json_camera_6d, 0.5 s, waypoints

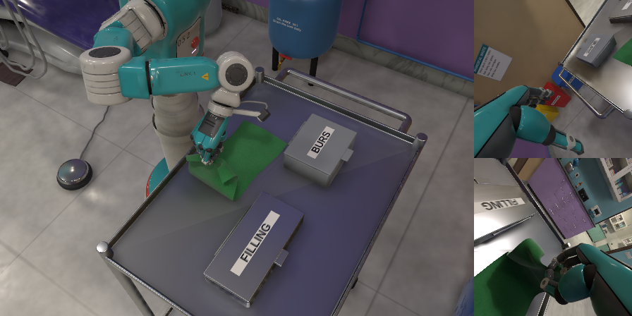R -42 2 773, 0 63 78, -57 64 -52, 0, tips 11 26 71, 13 34 71, 4 30 41, -7 28 37, -14 27 34. L 89 -343 855, 4 59 81, -84 -42 35, 63, tips 10 8 81, 14 -69 82, 3 -70 83, -8 -70 80, -19 -69 68. Camera 1524, -4 -59 -81
{"right": {"position": [-0.042, 0.002, 0.773], "rotation": [0.824, 0.439, -0.358, -0.567, 0.640, -0.518], "gripper": 0.000, "thumb": [0.011, 0.026, 0.071], "index": [0.013, 0.034, 0.071], "middle": [0.004, 0.030, 0.041], "ring": [-0.007, 0.028, 0.037], "little": [-0.014, 0.027, 0.034]}, "left": {"position": [0.089, -0.343, 0.855], "rotation": [-0.548, 0.690, -0.473, -0.836, -0.425, 0.348], "gripper": 0.063, "thumb": [0.010, 0.008, 0.081], "index": [0.014, -0.069, 0.082], "middle": [0.003, -0.070, 0.083], "ring": [-0.008, -0.070, 0.080], "little": [-0.019, -0.069, 0.068]}}

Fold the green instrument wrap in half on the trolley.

{"right": {"position": [0.011, -0.036, 0.848], "rotation": [0.824, 0.440, -0.358, -0.566, 0.618, -0.546], "gripper": 0.000, "thumb": [0.013, 0.036, 0.065], "index": [0.015, 0.025, 0.066], "middle": [0.004, 0.030, 0.042], "ring": [-0.007, 0.029, 0.036], "little": [-0.014, 0.026, 0.034]}, "left": {"position": [0.089, -0.344, 0.855], "rotation": [-0.548, 0.689, -0.475, -0.836, -0.424, 0.349], "gripper": 0.063, "thumb": [0.010, 0.008, 0.081], "index": [0.014, -0.069, 0.082], "middle": [0.003, -0.070, 0.083], "ring": [-0.008, -0.070, 0.080], "little": [-0.019, -0.069, 0.068]}}
